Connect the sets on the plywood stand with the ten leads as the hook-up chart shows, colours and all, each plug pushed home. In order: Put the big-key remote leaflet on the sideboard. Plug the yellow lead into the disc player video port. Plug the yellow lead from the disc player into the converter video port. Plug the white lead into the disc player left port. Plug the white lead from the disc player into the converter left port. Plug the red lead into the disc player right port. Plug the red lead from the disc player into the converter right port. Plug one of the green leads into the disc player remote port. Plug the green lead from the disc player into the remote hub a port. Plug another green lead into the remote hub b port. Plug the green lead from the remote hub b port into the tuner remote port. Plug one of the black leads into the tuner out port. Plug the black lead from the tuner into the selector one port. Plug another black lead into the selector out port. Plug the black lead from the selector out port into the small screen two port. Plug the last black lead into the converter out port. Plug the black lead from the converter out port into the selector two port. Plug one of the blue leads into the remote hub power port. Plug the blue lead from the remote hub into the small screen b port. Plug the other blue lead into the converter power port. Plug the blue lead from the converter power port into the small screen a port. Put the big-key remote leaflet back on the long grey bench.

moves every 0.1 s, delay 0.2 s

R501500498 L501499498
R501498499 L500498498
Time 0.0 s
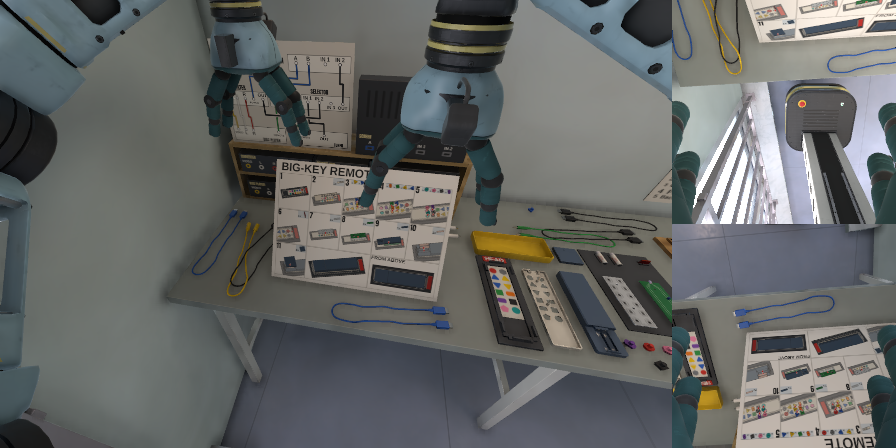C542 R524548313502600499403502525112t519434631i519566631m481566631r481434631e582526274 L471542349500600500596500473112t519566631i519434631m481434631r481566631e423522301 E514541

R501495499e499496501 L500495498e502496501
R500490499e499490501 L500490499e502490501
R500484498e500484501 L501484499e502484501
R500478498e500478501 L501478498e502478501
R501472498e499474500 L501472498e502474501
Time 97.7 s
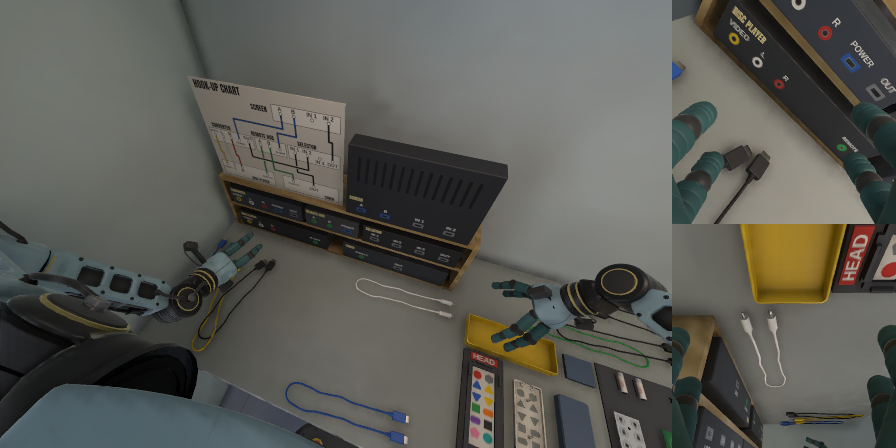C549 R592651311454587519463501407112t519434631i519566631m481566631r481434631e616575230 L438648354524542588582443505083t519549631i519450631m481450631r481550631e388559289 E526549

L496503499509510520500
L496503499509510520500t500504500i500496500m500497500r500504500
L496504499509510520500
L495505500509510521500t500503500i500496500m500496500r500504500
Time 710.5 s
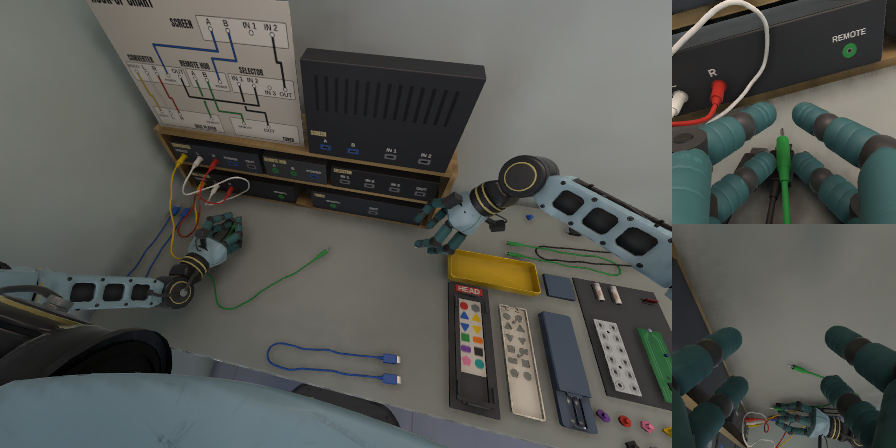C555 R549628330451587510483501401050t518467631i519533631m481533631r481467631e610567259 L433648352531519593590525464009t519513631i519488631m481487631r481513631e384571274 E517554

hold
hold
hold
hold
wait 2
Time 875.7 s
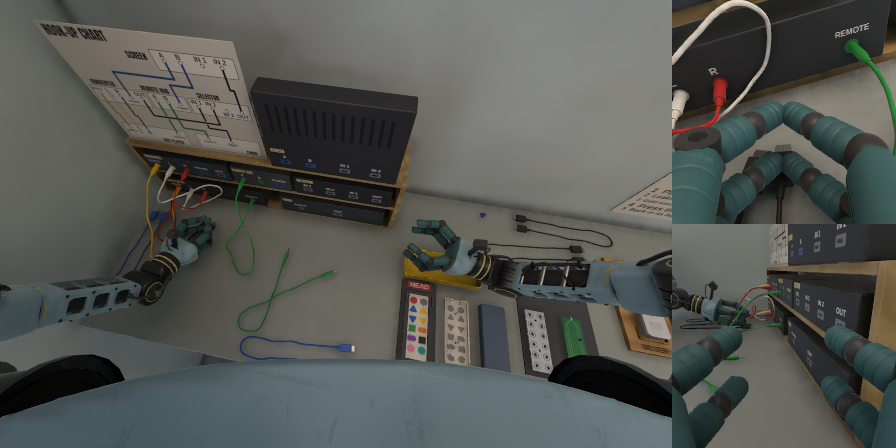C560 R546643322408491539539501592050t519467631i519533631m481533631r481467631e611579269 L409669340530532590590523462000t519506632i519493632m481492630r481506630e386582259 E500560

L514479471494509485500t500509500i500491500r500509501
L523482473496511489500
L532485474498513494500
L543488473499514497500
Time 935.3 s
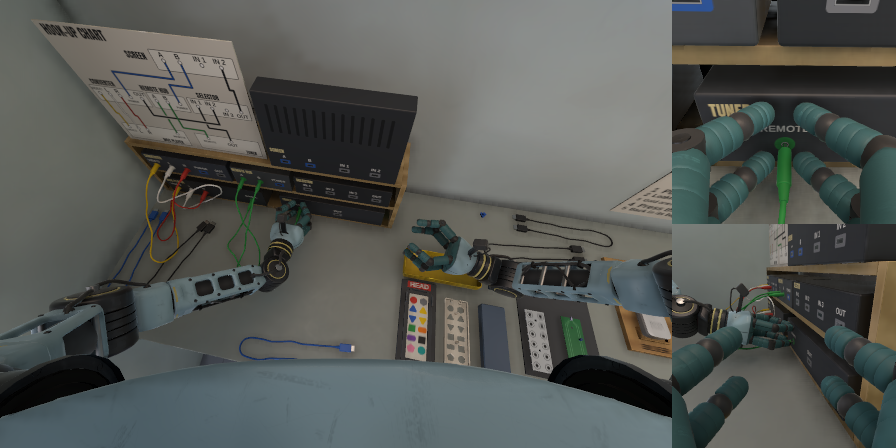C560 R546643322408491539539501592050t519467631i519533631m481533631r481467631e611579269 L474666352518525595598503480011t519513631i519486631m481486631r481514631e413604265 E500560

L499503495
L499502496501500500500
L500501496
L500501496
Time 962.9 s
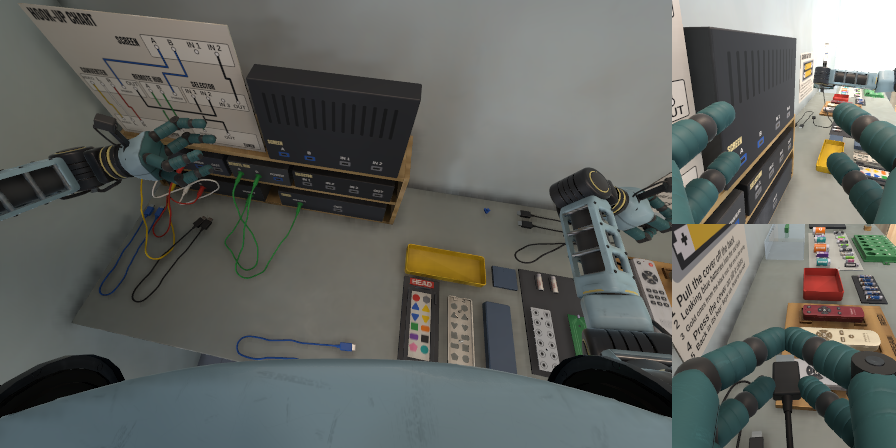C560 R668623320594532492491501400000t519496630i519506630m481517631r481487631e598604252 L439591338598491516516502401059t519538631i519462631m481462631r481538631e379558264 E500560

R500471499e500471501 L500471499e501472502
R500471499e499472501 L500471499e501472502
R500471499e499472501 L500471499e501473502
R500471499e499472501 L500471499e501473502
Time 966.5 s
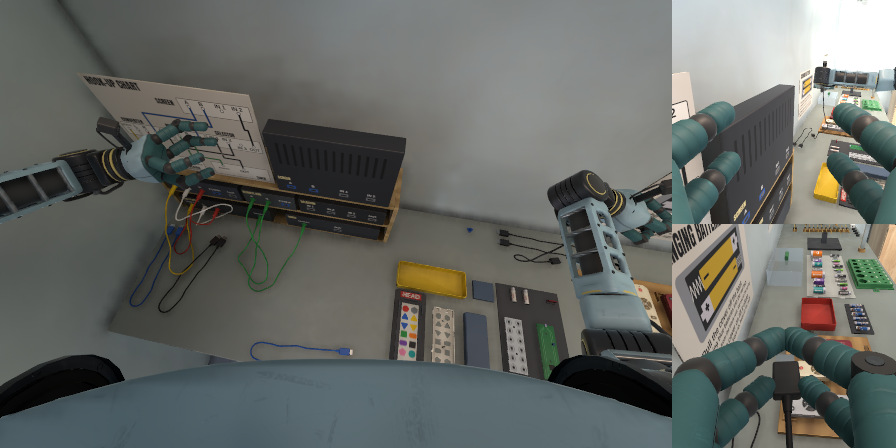C560 R668625319594532492491501400000t519496630i519506630m481517631r481487631e598603252 L439593337598491516516502401059t519538631i519462631m481462631r481538631e380557265 E500560

R499499499e459518515
Re455516519
Re459512517
R497500499500498499500
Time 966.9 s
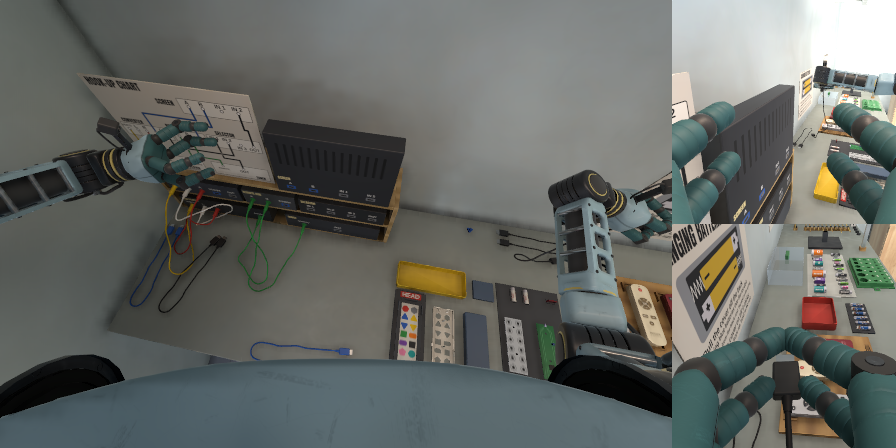C560 R668625320594532492491502400000t519496630i519506630m481517631r481487631e590607254 L439593337598491516516502401059t519538631i519462631m481462631r481538631e380557265 E500560

R495499501500495497500
R494497504500490495500
R493495506501486493500
R491495508501483492500
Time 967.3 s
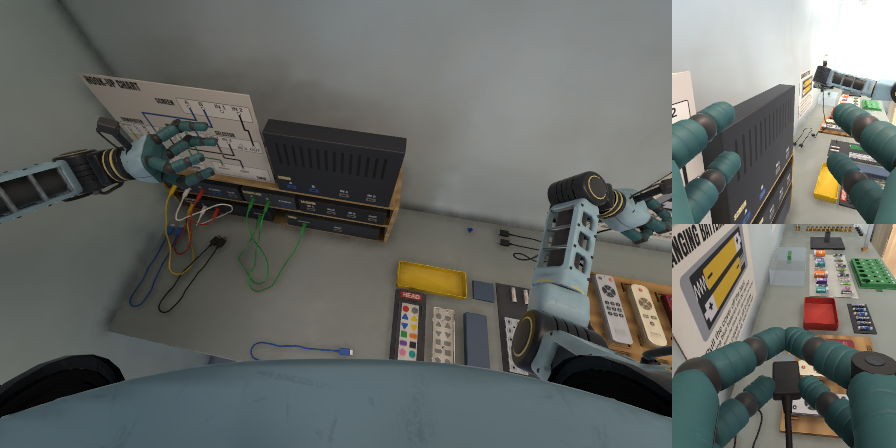C560 R667624320595531495495502400000t519496630i519506630m481517631r481487631e580611256 L440593337598491516516502401059t519538631i519462631m481462631r481538631e380557264 E500560

R489494509501480491500
R488495509501479491500
R489495509501478491500
R489495508502478491500
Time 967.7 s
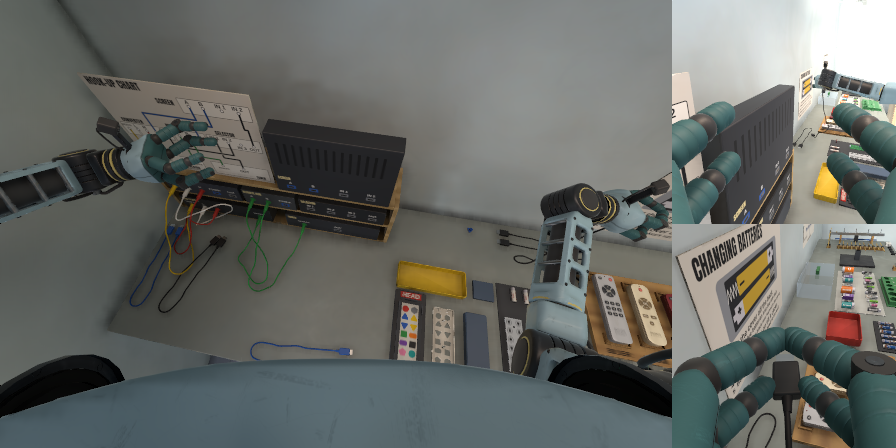C560 R664623324596523514514502401000t519496630i519506630m481517631r481487631e580613247 L439593337598491516516502401059t519538631i519462631m481462631r481538631e380557265 E500560

R490495508502477492500
R490495507503477494500
R491495506503477496500
R492494505503477496500
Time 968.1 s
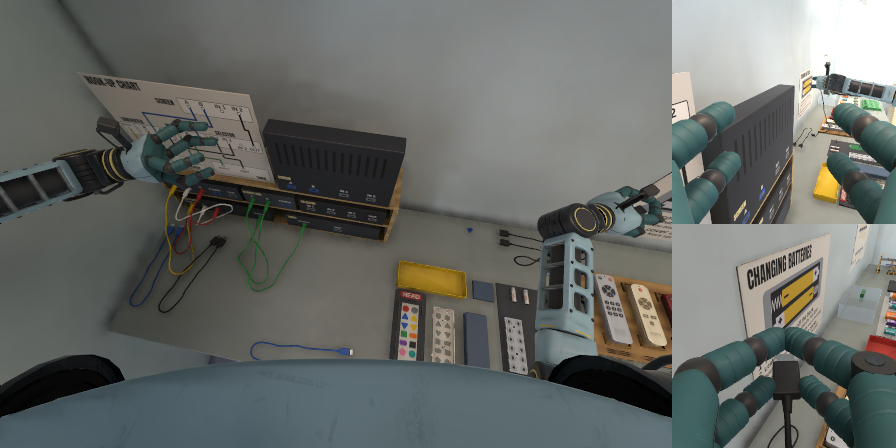C560 R661621327593514534534502406000t519496630i519506630m481517631r481487631e581613239 L440593337598491516516502401059t519538631i519462631m481462631r481538631e380557265 E500560

R492494504503476496500
R492494503504476496500
R492494502504476497500
R493494503504476497500
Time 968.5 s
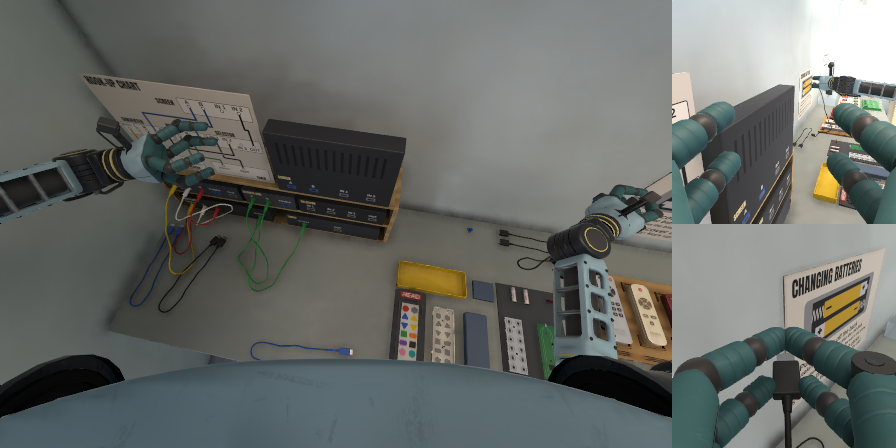C560 R659619331582509557557502418000t519496630i519506630m481517631r481487631e585611229 L439593338598491516516502401059t519538631i519462631m481462631r481538631e380557265 E500560

R493494503504477497500
R494493504503477496500
R495493504503477496500
R496493503503476496500
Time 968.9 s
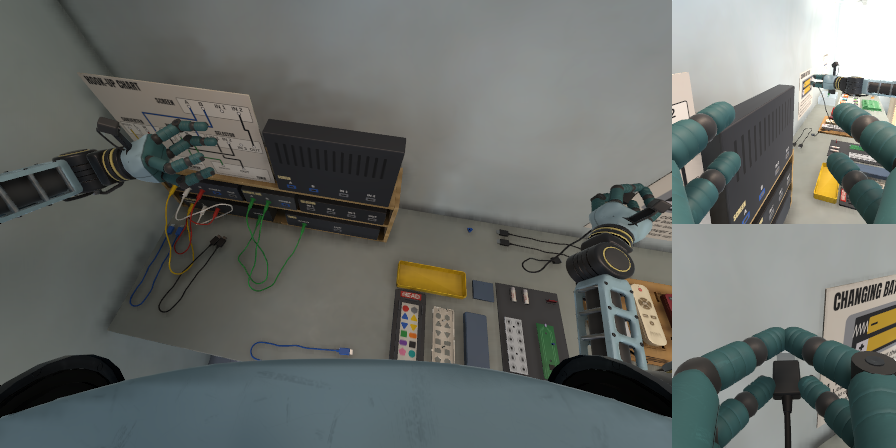C560 R655617334562502578578503438000t519496630i519506630m481517631r481487631e589608220 L439593338598491516516502401059t519538631i519462631m481462631r481538631e380557265 E500560

R497492502503476497500
R497490501502476498500e489508517
R497485500502476499500
R498478500501476499500
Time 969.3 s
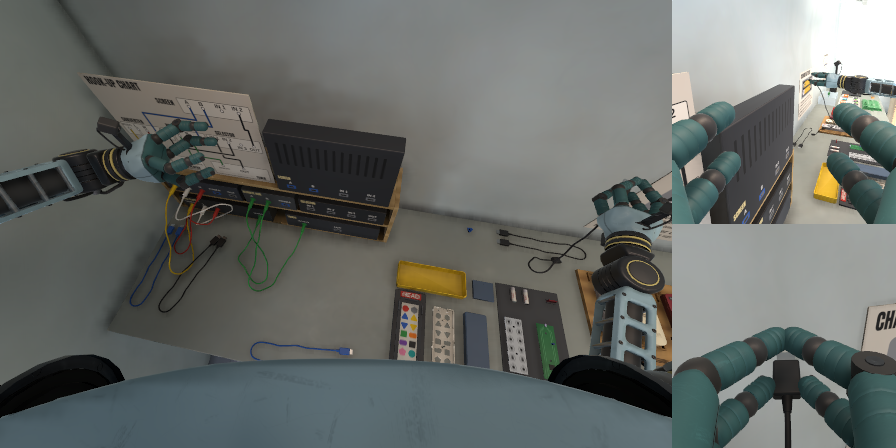C560 R654614336540497592592501460000t519496630i519506630m481517631r481487631e584611224 L440593338598491516516502401059t519538631i519462631m481462631r481538631e380557265 E500560

R499470501501476499500
R499463500500476500500
R499457500500476500500
R500453500500476500500
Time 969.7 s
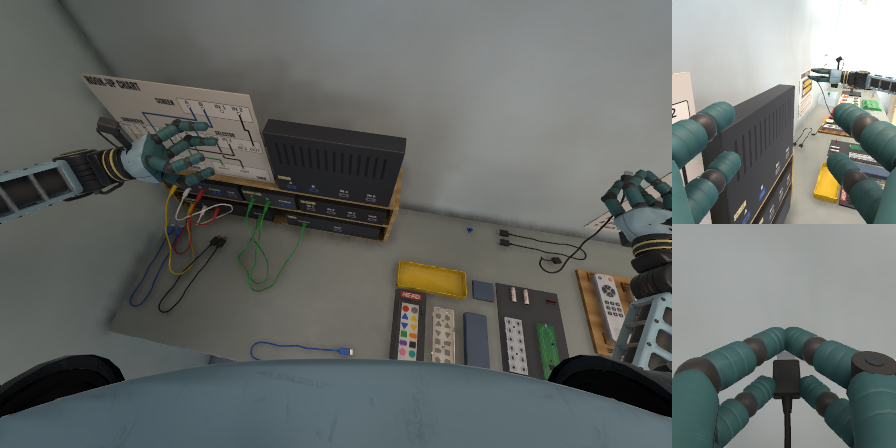C560 R652607337515496599599501485000t519496630i519506630m481517631r481487631e591608225 L439593338598491516516502401059t519538631i519462631m481462631r481538631e380557265 E500560

R501450500500478500500
R501447500500482500500e535472506
R501443499500485500500e532472505
R500440499500488500500e530471505
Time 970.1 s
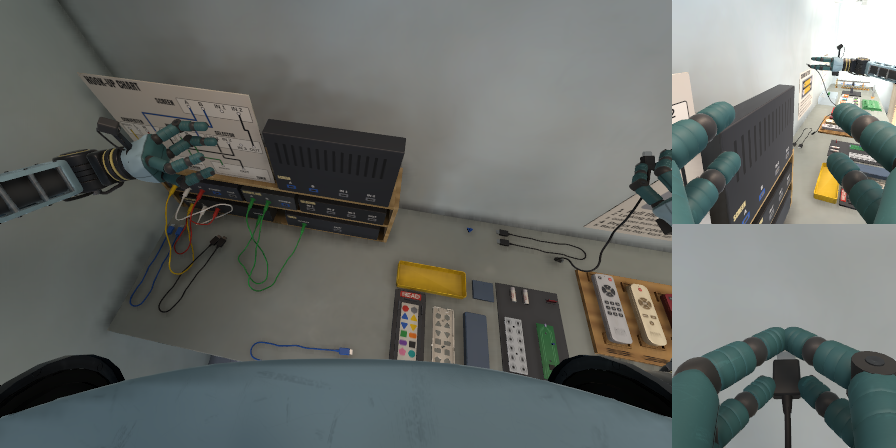C560 R651594338492496600600501508000t519496630i519506630m481517631r481487631e600602226 L439593338598491516516502401059t519538631i519462631m481462631r481538631e380557265 E500560

R500440499501489500500e527472507
R501442499501490500500
R502446500501491500500
R502451500500493500500
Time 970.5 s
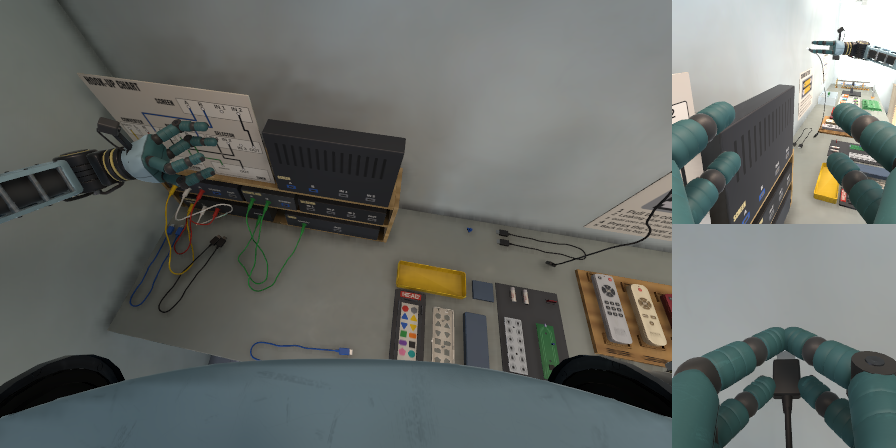C560 R651576338477496597597501523000t519496630i519506630m481517631r481487631e610593228 L439593338598491516516502401059t519538631i519462631m481462631r481538631e380557265 E500560

R502457500500494500500
R501464499500495500500
R501471498
R500480498501498500500
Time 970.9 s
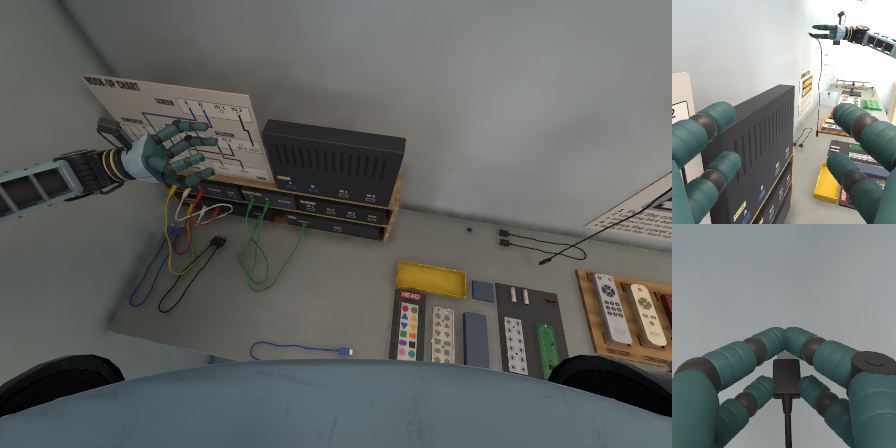C560 R652560339469496595595501531000t519496630i519506630m481517631r481487631e617585231 L439593338598491516516502401059t519538631i519462631m481462631r481538631e380557265 E500560

R499487498
R499493498500499500500
hold
hold
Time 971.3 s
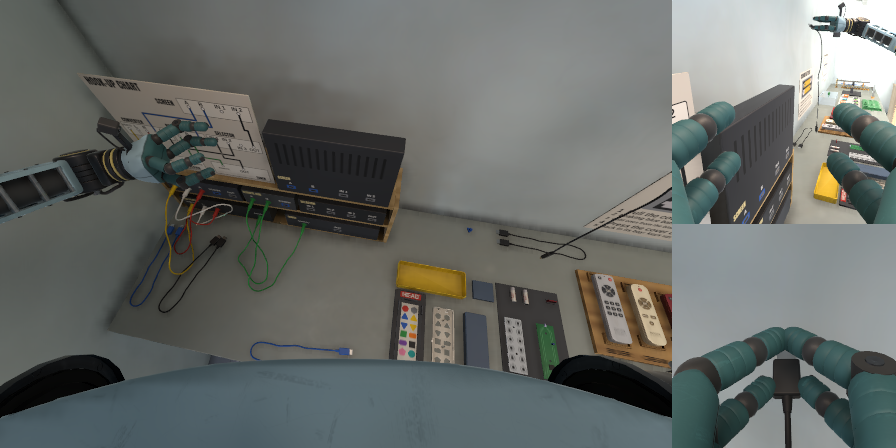C560 R652553339466496594594501534000t519496630i519506630m481517631r481487631e619581233 L439593338598491516516502401059t519538631i519462631m481462631r481538631e380557265 E500560

hold
hold
hold
hold
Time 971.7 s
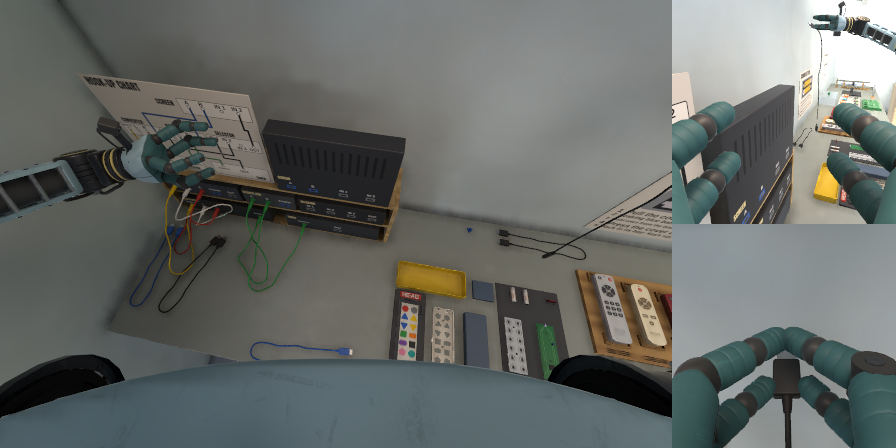C560 R652552339465496594594501535000t519496630i519506630m481517631r481487631e619581233 L439593338598491516516502401059t519538631i519462631m481462631r481538631e379557265 E500560

R498499498
hold
hold
hold
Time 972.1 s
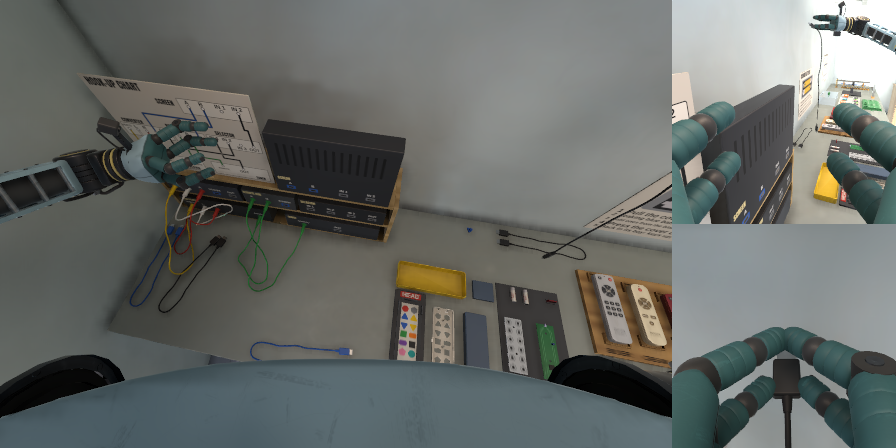C560 R652552339465496594594501535000t519496630i519506630m481517631r481487631e619581233 L439593338598491516516502401059t519538631i519462631m481462631r481538631e380557265 E500560

hold
hold
hold
hold
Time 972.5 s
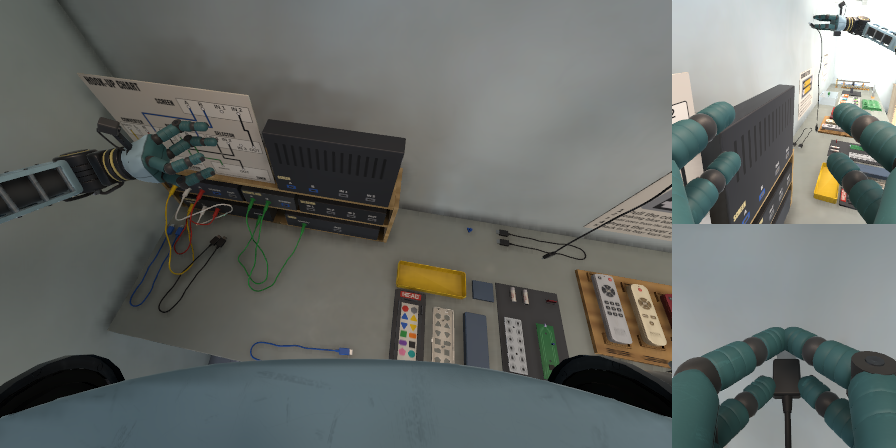C560 R652552339465496594594501535000t519496630i519506630m481517631r481487631e619581233 L439593338598491516516502401059t519538631i519462631m481462631r481538631e380557265 E500560

hold
R497499499
R495499499t500519488i500471480m500467481r500532480
R491499498500498500500t500520487i500469478m500465479r500534478
R488498498i500469477m500464479r500534478
R483498498500496500500t500520487
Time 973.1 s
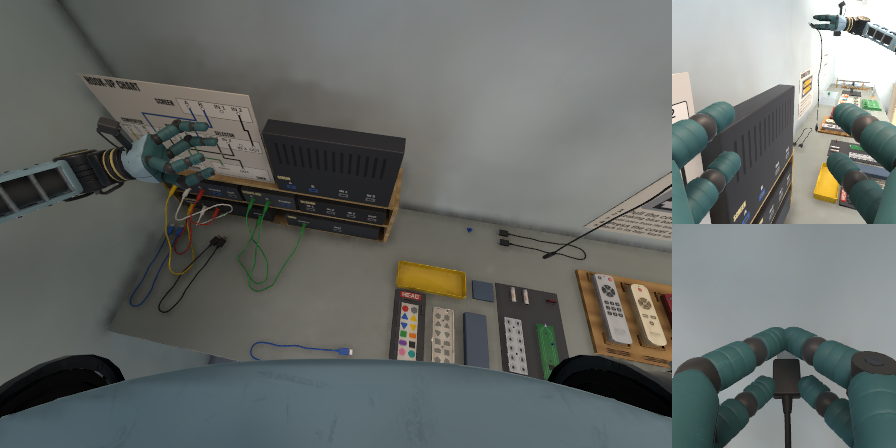C560 R651552339465496594594501535000t519496630i519506630m481517631r481487631e619581232 L439593338598491516516502401059t519538631i519462631m481462631r481538631e379557265 E500560

R479498498500496500500e499502496
R474497498501494500500e498503495
R470496498501493500500
R464496498500492500500
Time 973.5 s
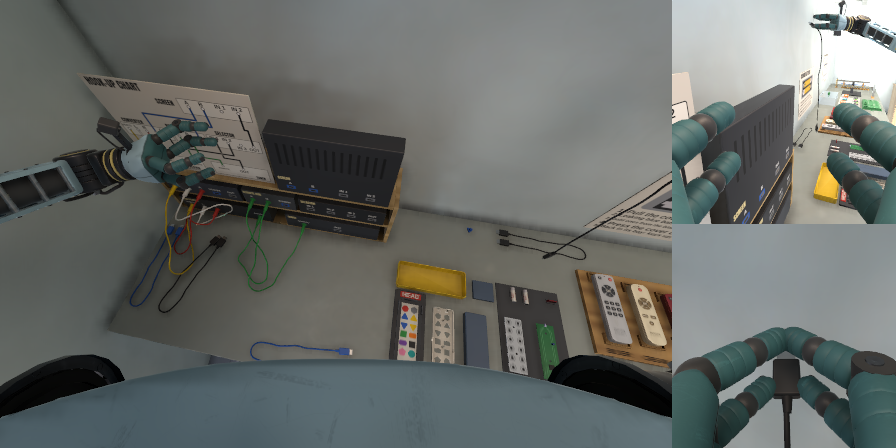C560 R646552339462496592593501538000t519496629i519506630m481516631r481487630e618582231 L439593338598491516516502401059t519538631i519462631m481462631r481538631e379557265 E500560

R459496498500491500500
R454496497500491500500
R450495495500490500500
R446495495500488500500e496505495
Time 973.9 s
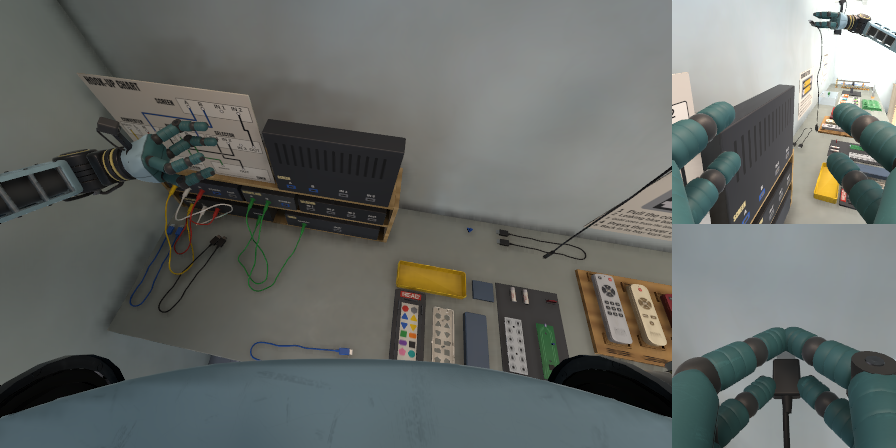C560 R636551338455496589589501545000t519496629i519506630m481516631r481487630e617584230 L439593338598491516516502401059t519538631i519462631m481462631r481538631e379557265 E500560

R443496495500487500500e497504496
R440497495501486500500e497503497
R438497494501486500500
R436499492500488500500
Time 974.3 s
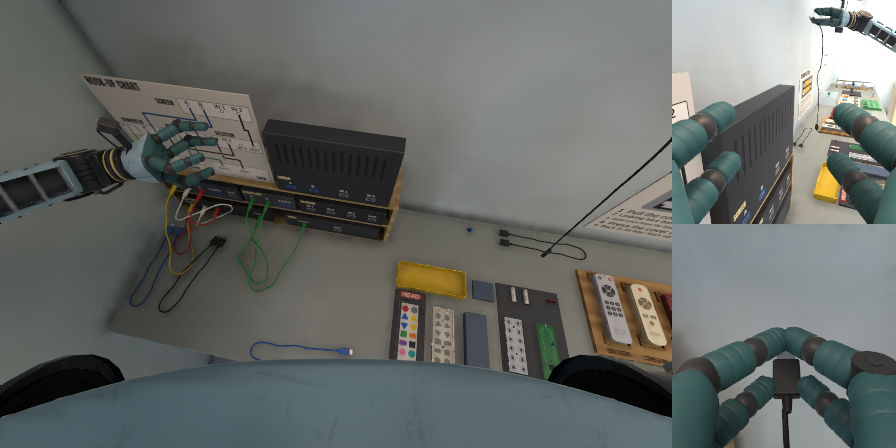C560 R619550337445496584584501555000t519496629i519506630m481516631r481487630e616586228 L439593338598491516516502401059t519538631i519462631m481462631r481538631e380557265 E500560

R436499490500489500500
R435500487500491500500
R435500485500492500500e495505490
R433501485500492500500e496503490
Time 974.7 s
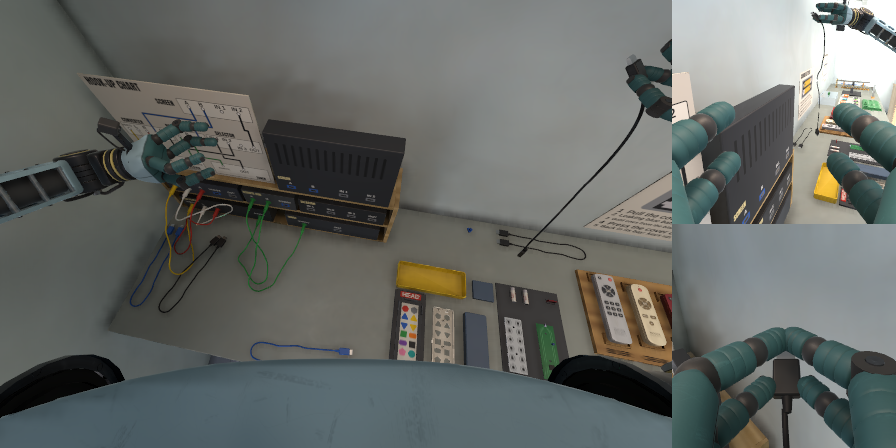C560 R598549336435496576576501565000t519496629i519506630m481516631r481487630e614588226 L439593338598491516516502401059t519538631i519462631m481462631r481538631e380557265 E500560

R431502487500492500500e499499493
R431502489501492500500e502496498
R432501491501493500500
R434500493500493500500
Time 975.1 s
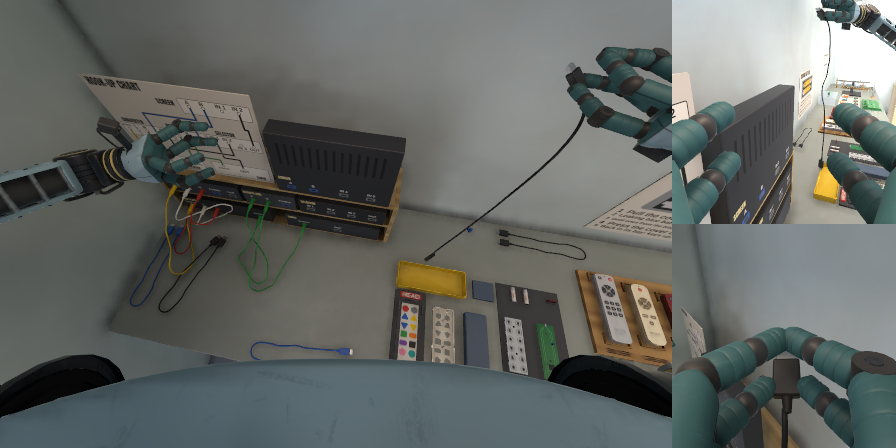C560 R577550332429496570570501571000t519496629i519506630m481516631r481487630e613589223 L439593338598491516516502401059t519538631i519462631m481462631r481538631e380557265 E500560

R436498496500493500500
R437496499500494500500
R438495501e529454530
R449497501e527450528
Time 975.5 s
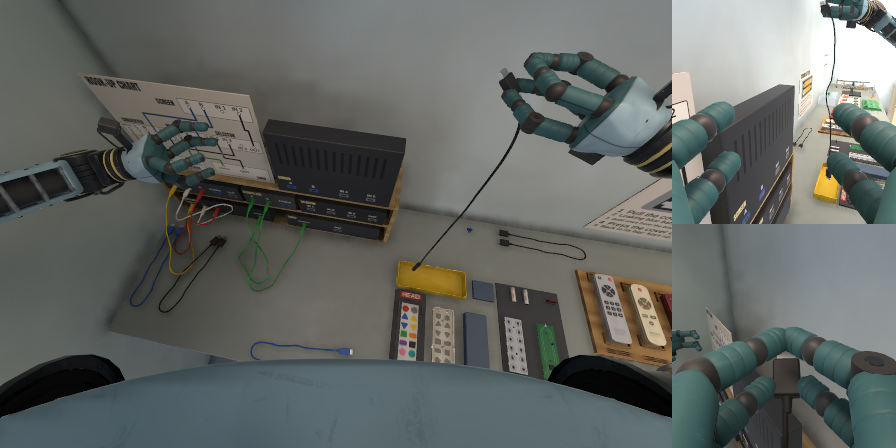C560 R555550330424496565565501576000t519496629i519506630m481516631r481487630e616586225 L440593338598491516516502401059t519538631i519462631m481462631r481538631e380557265 E500560

R462499500e521452523
R473501499e515457519
R480502500e513452518
R481502499501499500500e511445519
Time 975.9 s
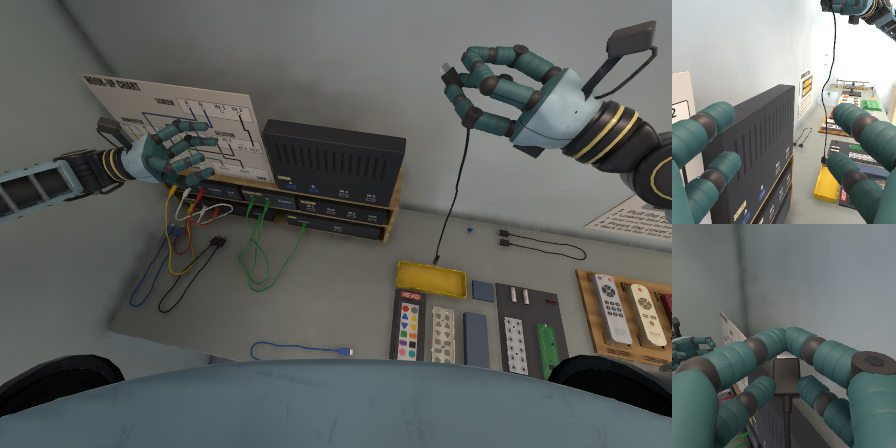C560 R538549331422496562562501578000t519496629i519506630m481516631r481487630e624572233 L440593338598491516516502401059t519538631i519462631m481462631r481538631e380557265 E500560

R481501498e508444521 Le499501501
R472500499500498500500e502447532
R458500502e495446549
R450501505e485441563
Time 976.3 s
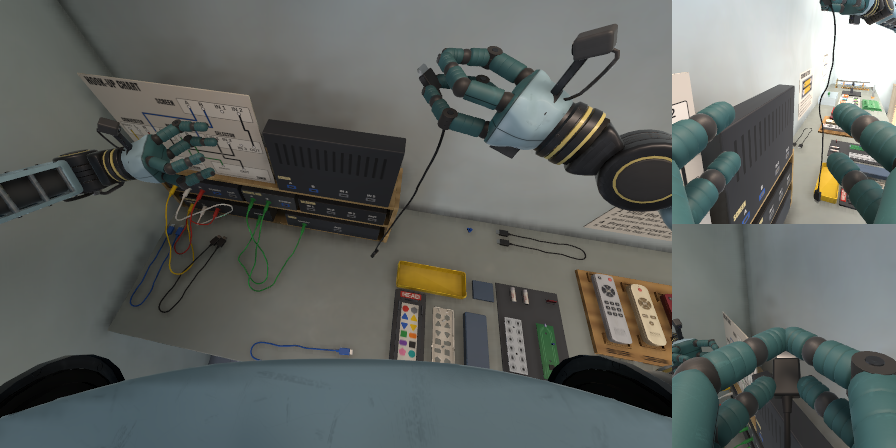C560 R531550331421496562562500579000t519496629i519506630m481516631r481487630e628552241 L439593338598491516516502401059t519538631i519462631m481462631r481538631e380557265 E500560

R448503507e474438567
R450504507500500500500e467443563
R454504506e462452556
R458502505e459458548
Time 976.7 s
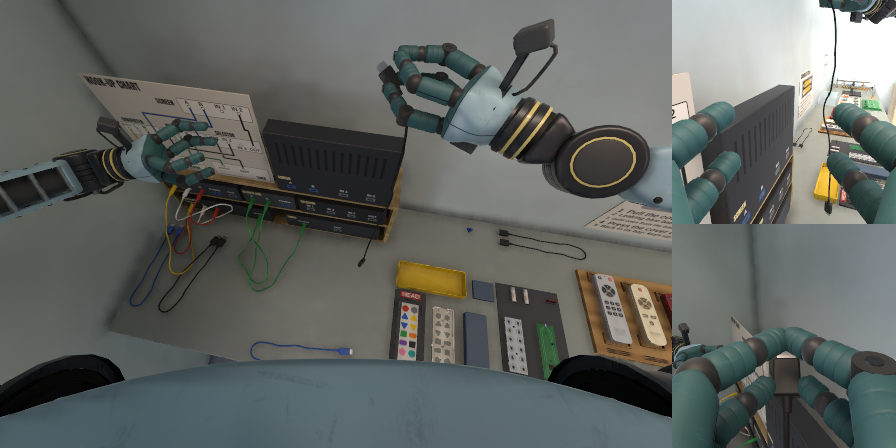C560 R518550332420496560560501580000t519496629i519506630m481516631r481487630e624538256 L439593338598491516516502401059t519538631i519462631m481462631r481538631e380557265 E500560

R463501505e459464540
R467500505500499500500e462472533
R471500505
R475501505
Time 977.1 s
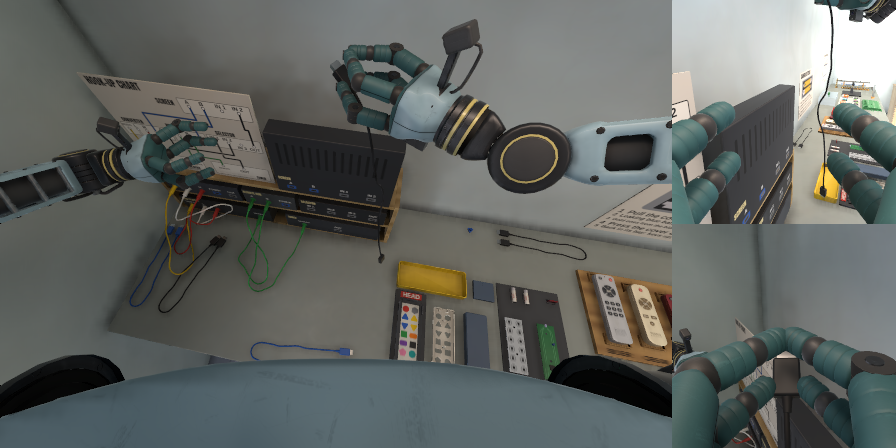C560 R502551335420496560560501580000t519496629i519506630m481516631r481487630e609521274 L440593337598491516516502401059t519538631i519462631m481462631r481538631e380557264 E500560

R481501504
R486501502
R491500501
R495501500
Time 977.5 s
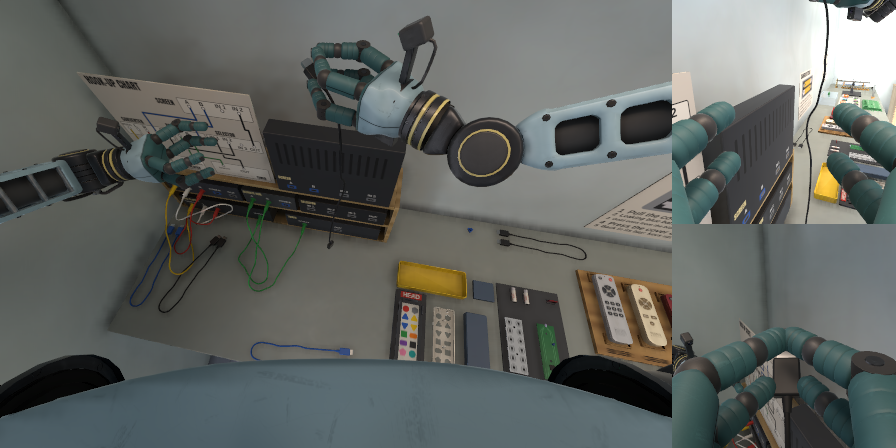C560 R495551337420496560560501580000t519496629i519506630m481516631r481487630e603517280 L440593337598491516516502401059t519538631i519462631m481462631r481538631e380557264 E500560

hold
hold
hold
R501499499
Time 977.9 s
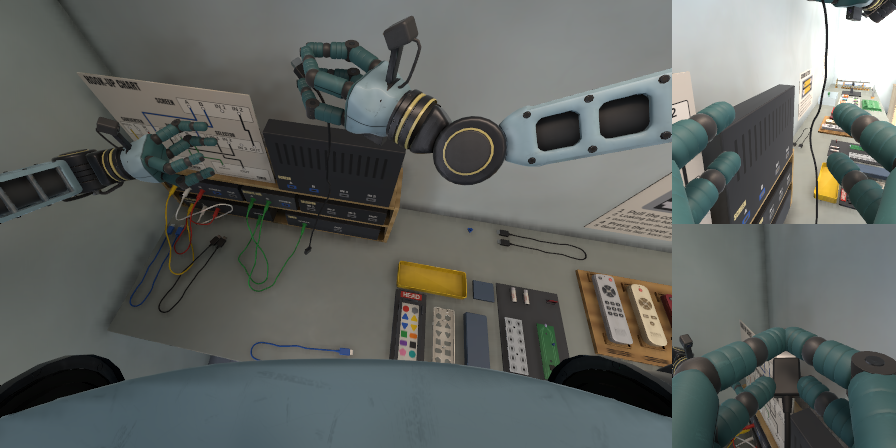C560 R492552337420496560560501580000t519496629i519506630m481516631r481487630e600517282 L440593337598491516516502401059t519538631i519462631m481462631r481538631e380557264 E500560

hold
R502499499
R503499499
hold
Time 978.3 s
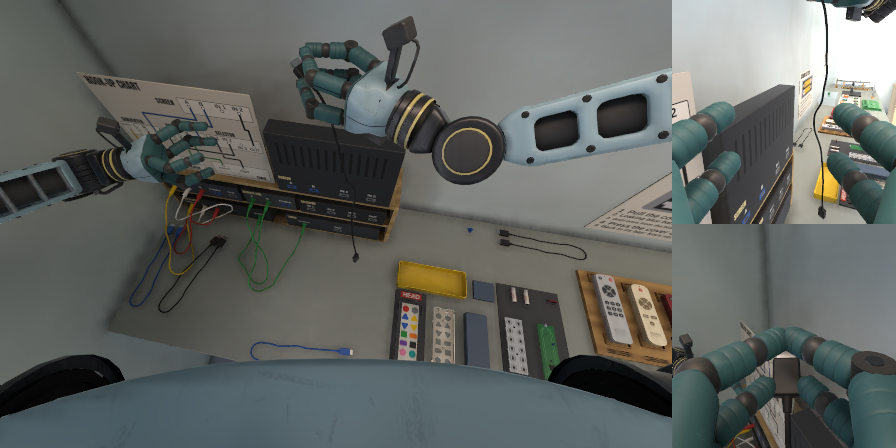C560 R492552337420496560560501580000t519496629i519506630m481516631r481487630e600517282 L440593337598491516516502401059t519538631i519462631m481462631r481538631e380557264 E500560

hold
hold
hold
hold
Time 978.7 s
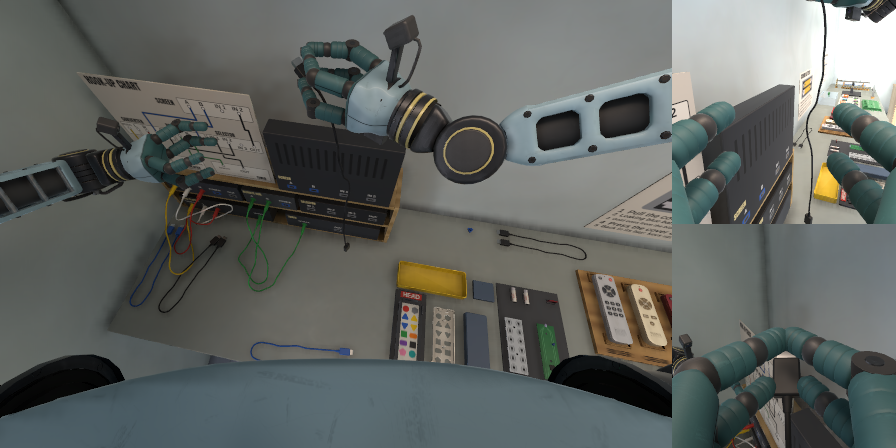C560 R492551338420496560560501580000t519496629i519506630m481516631r481487630e600517282 L440593337598491516516502401059t519538631i519462631m481462631r481538631e380557264 E500560

hold
R501505499
R501512499501500500500
R502524499
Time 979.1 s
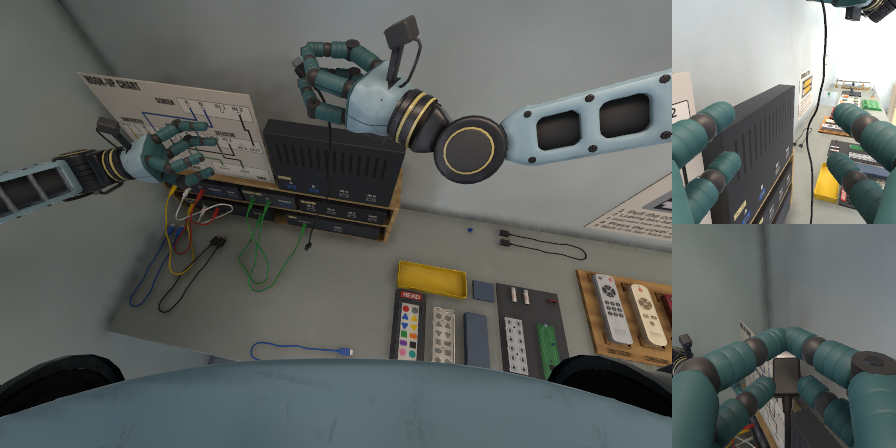C560 R492551338420496560560501580000t519496629i519506630m481516631r481487630e600517282 L440593337598491516516502401059t519538631i519462631m481462631r481538631e380557264 E500560

R502534499
R505543497500500499500
R510549493499501499500
R519552487499502498500
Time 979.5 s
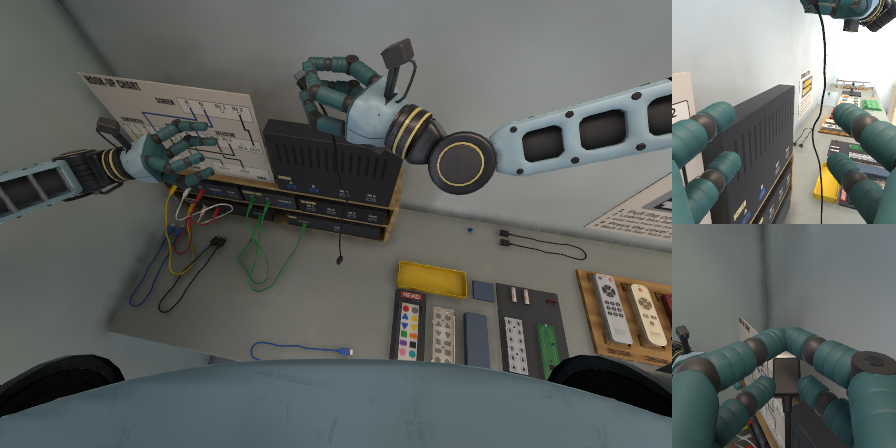C560 R492558338420496560560500580000t519496629i519506630m481516631r481487630e599520285 L440593337598491516516502401059t519538631i519462631m481462631r481538631e380557265 E500560

R526552482499503498500
R526552481498505497500e498517508
R521551484497506497500e480505516
R513539489497506497500e475497517
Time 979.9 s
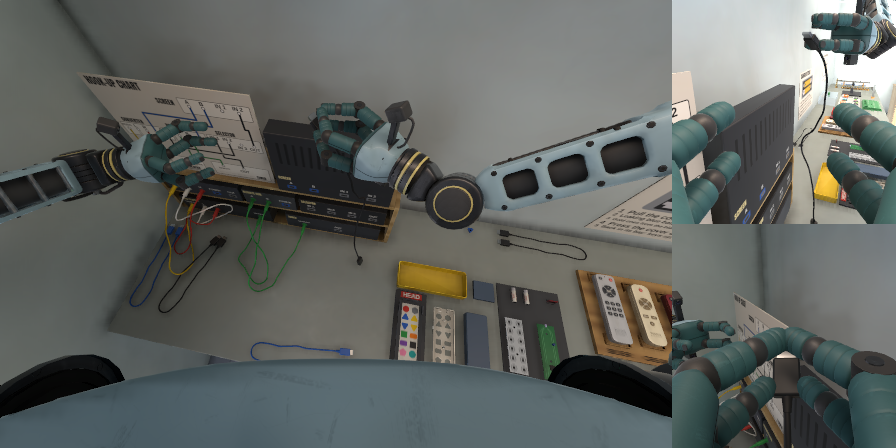C560 R497574335421497561561500579000t519496629i519506630m481516631r481487630e600529288 L440593337598491516516502401059t519538631i519462631m481462631r481538631e380557264 E500560

R507524495e481497512
hold
hold
hold
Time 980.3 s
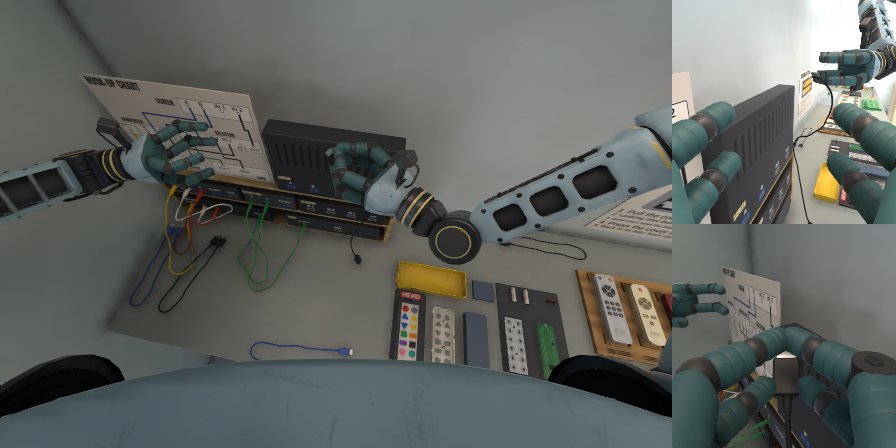C560 R502588332424501566566500576000t519496629i519506630m481516631r481487630e595531292 L440593337598491516516502401059t519538631i519462631m481462631r481538631e380557265 E500560

hold
hold
hold
hold
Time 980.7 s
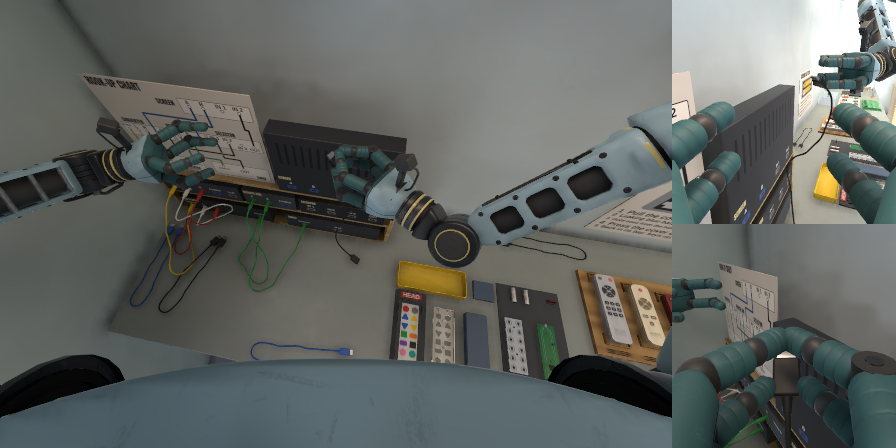C560 R503589332425502566566500575000t519496629i519506630m481516631r481487630e594531293 L440593337598491516516502401059t519538631i519462631m481462631r481538631e380557264 E500560

hold
hold
R501500498 L501500498
R501504498e500504500 L501504498e501505502
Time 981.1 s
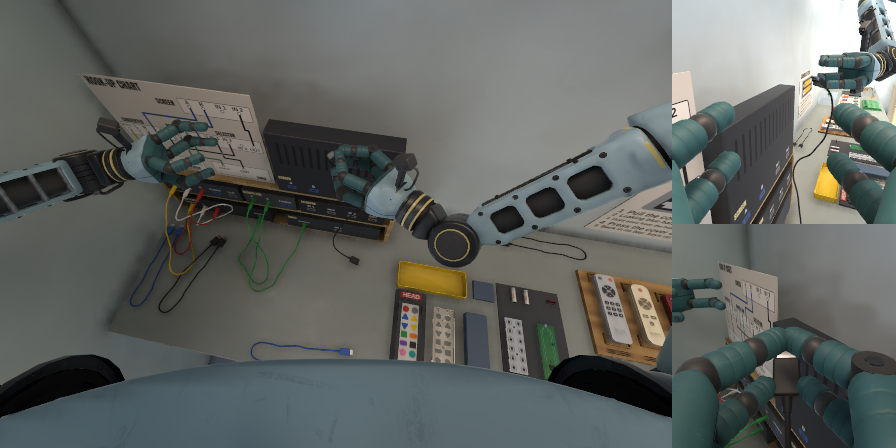C560 R503589332425502566566500575000t519496629i519506630m481516631r481487630e594530293 L440593337598491516516502401059t519538631i519462631m481462631r481538631e380557264 E500560

R501509499e500509500 L501509499e501511502
R501515499e500516499 L501515499e501517502
R501521499e500522499 L501521499e501523502
R501527499e500528500 L501527499e501529502
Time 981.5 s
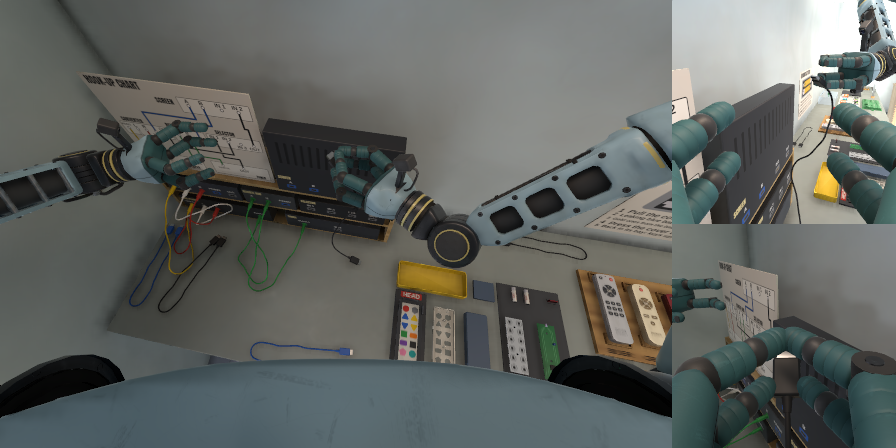C560 R503589332425502566566500575000t519496629i519506630m481516631r481487630e594530293 L439593337598491516516502401059t519538631i519462631m481462631r481538631e380557265 E500560

R501533499e500532501 L501532499e502532503
R501536499e498534503 L501535499e502534504
R501536498e497533503 L502535498e502534503
R501532498e499531501 L502532498e501532502
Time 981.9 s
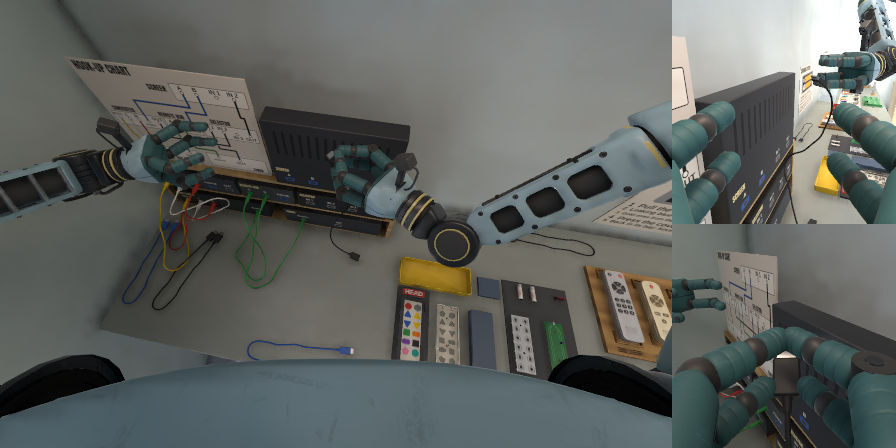C560 R503589332425502566566500575000t519496629i519506630m481516631r481487630e594530293 L439593337598491516516502401059t519538631i519462631m481462631r481538631e380557265 E500560

R501531499e498530501 L501531498e501532502
R501530499e499530501 L501530499e501531502
R501529499e501530500 L501529499e501531502
R501529499e501530499 L501528499e501531502
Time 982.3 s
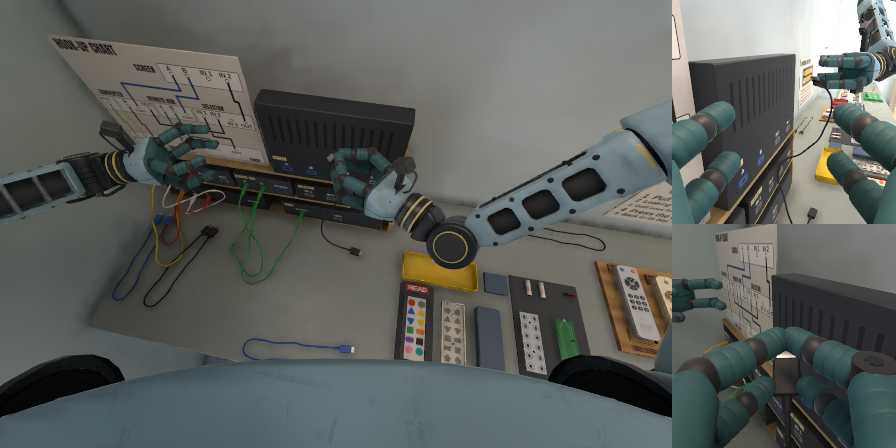C560 R503590331425502566566500575000t519496629i519506630m481516631r481487630e593531293 L440595337598491516516502401059t519538631i519462631m481462631r481538631e380558265 E500560

R502529499e502530499 L501528499e501531501
R502529499e500529500 L501529499e501531501
R501529498e498528501 L501529498e501530502
R501528498e500528500 L501528498e501529502
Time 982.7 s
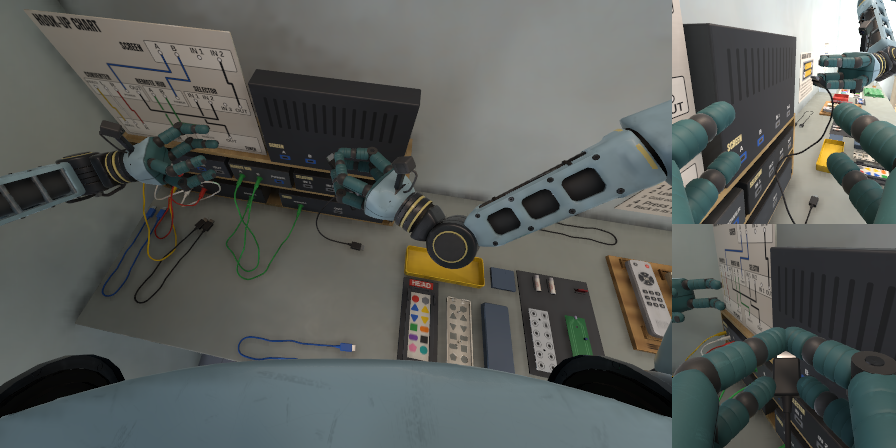C560 R503590332425502566566500575000t519496629i519506630m481516631r481487630e593532293 L440595337598491516516502401059t519538631i519462631m481462631r481538631e380559265 E500560

R501529499e499529501 L501528499e501529502
R501528499e500529500 L501528499e501530502
R501528499e501529500 L501527499e501529502
R501529499e500529500 L501528499e501530502
